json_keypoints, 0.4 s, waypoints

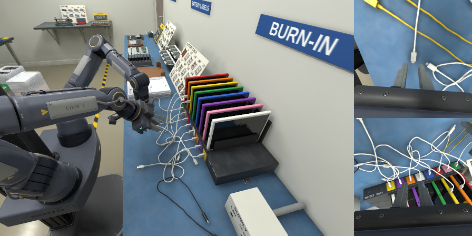R 475 -101 166, 58 21 -79, 0 97 26, 21. L 435 103 41, -1 0 -100, 97 -24 0, 22. Base. Camera 432 -585 607, 20 74 -64, 97 -24 1
{"right": {"points": [406.1, -126.4, 260.3, 475.4, -120.9, 160.4, 475.4, -81.6, 170.9]}, "left": {"points": [435.2, 103.8, 160.5, 454.9, 98.4, 40.4, 414.3, 108.5, 40.6]}, "base": [0.0, 0.0, 0.000]}

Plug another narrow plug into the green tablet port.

{"right": {"points": [406.2, -126.4, 260.3, 475.4, -120.9, 160.4, 475.5, -81.6, 170.8]}, "left": {"points": [434.4, 104.4, 134.2, 454.2, 99.5, 14.1, 413.5, 109.3, 14.3]}}
